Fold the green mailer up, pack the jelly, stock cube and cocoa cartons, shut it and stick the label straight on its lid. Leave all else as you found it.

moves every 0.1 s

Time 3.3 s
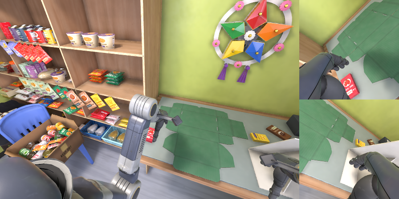C535 R597612303500600500546500589096t515488623i521606624m504606625r487607622l472604602e576629246 L513612354500600500454500411096t515512623i521394624m504394625r487393622l472396602e479627300 E528535

R499499499 L499499499
E490507
E465524
R500500499 L500500499 E432545
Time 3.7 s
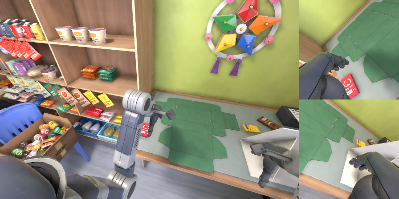C538 R591611311500600500539500592096t515488623i521606624m504606625r487607622l472604602e575628252 L503611355500600500461500408096t515512623i521394624m504394625r487393622l472396602e474626298 E523538

E405563
E395570
E406563
E435543
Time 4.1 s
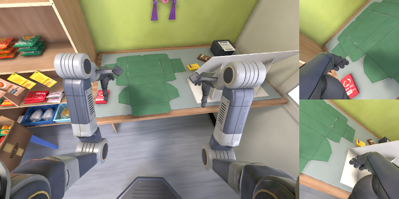C554 R550606344500600500498500600096t515488623i521606624m504606625r487607622l472604602e559623284 L452606348500600500502500400096t515512623i521394624m504394625r487393622l472396602e449621284 E499554

hold
hold
hold
hold
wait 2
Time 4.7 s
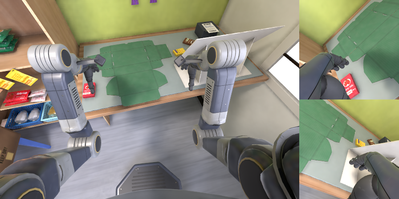C557 R542606348500600500490500599096t515488623i521606624m504606625r487607622l472604602e555622289 L443605344500600500510500401096t515512623i521394624m504394625r487393622l472396602e445620281 E494557

hold
Lm500503500
Li498500500m500520498r500513502l500503502
Li496500500m500547483r501546492l502524507
Li495500500m502555459r502560468l506556494
